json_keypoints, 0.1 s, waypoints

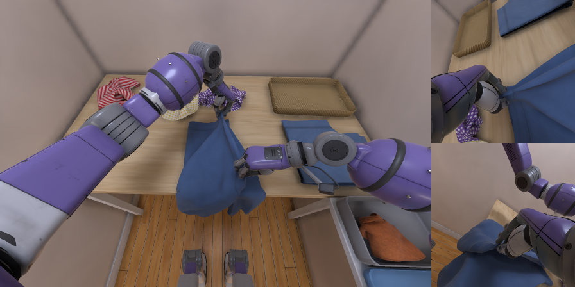R 320 -82 888, 3 34 -94, 9 94 34, 0, tips 14 39 124, 23 51 125, 5 54 126, -10 43 55. L 569 -13 877, -11 29 -95, -35 88 31, 0, tips 17 -44 122, 24 -57 126, 6 -53 124, -10 -43 56. Base. Head 0 57. Camera 151 0 1314, 54 0 -84, 0 -100 0
{"right": {"points": [316.3, -123.2, 1000.7, 319.1, -91.5, 884.5, 320.8, -72.8, 891.4], "thumb": [14.3, 39.4, 124.0], "index": [23.4, 51.1, 125.2], "middle": [5.1, 54.0, 125.7], "ring": [-10.3, 42.9, 55.5]}, "left": {"points": [582.4, -47.4, 991.2, 565.6, -3.7, 880.3, 572.6, -21.4, 874.1], "thumb": [17.5, -44.1, 122.3], "index": [24.0, -57.2, 125.6], "middle": [5.8, -53.0, 124.1], "ring": [-10.1, -42.9, 55.7]}, "base": [0.0, 0.0, 0.000], "head": [-0.001, 0.998]}

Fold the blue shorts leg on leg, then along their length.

{"right": {"points": [316.1, -121.3, 1001.8, 318.6, -90.4, 885.5, 320.3, -71.6, 892.2], "thumb": [17.4, 61.3, 114.9], "index": [20.9, 40.4, 121.2], "middle": [5.2, 43.6, 119.6], "ring": [-10.3, 41.7, 56.5]}, "left": {"points": [582.6, -46.2, 993.3, 565.7, -3.2, 882.1, 572.8, -20.9, 876.0], "thumb": [17.8, -59.1, 114.6], "index": [21.4, -45.4, 120.9], "middle": [5.8, -46.8, 120.0], "ring": [-10.1, -42.1, 56.4]}, "base": [0.0, -0.1, 0.000], "head": [-0.001, 0.984]}
